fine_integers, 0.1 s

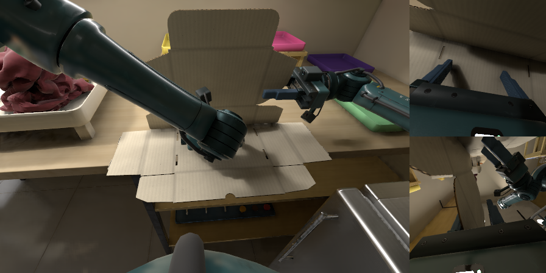R 498 -178 141, 2 100 0, -99 2 -11, 41. L 462 -44 18, 72 1 -69, 1 -100 0, 110. Base. Head -4 42. Camera 112 -6 342, 74 -5 -67, -7 -100 0
49847,-17784,14128,-12444,11350,11085,4067,46230,-4401,1823,-28880,-170,-12260,11000,0,0,0,-706,7317

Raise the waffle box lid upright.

49001,-17819,12904,-12698,10794,10594,4041,46159,-4310,1042,-28995,-171,-11985,11000,-2,8,2,-710,7317
